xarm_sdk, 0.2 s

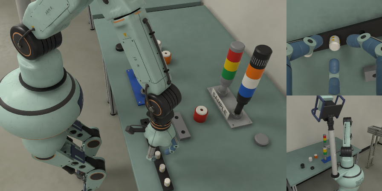R 298 -352 47, 0 0 -100, 70 71 0, 42, tips 0 -28 147, 25 15 146, -26 15 147. Base. Camera 132 -787 804, 17 66 -73, 97 -24 1
arm.set_servo_cartesian([298.4, -351.7, 47.2, -179.8, -0.2, 135.4])
arm.set_gripper_position(252)
arm.move_thumb(0.0, -28.1, 146.7)
arm.move_index(25.4, 15.0, 146.5)
arm.move_middle(-25.8, 14.7, 146.7)
base.move(0.0, 0.0, 0.0)

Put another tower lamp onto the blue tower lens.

arm.set_servo_cartesian([299.1, -351.6, 35.6, -179.8, -0.1, 135.3])
arm.set_gripper_position(154)
arm.move_thumb(0.0, -22.4, 145.2)
arm.move_index(18.9, 10.9, 144.4)
arm.move_middle(-18.3, 10.5, 144.6)
